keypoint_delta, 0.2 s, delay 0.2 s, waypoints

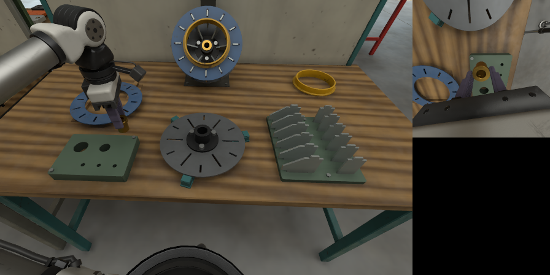R -229 360 402, 0 100 0, 18 0 -98, 36. Base. Camera 502, 0 73 68, 100 0 0

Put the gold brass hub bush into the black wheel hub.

R594498509501501492501501512
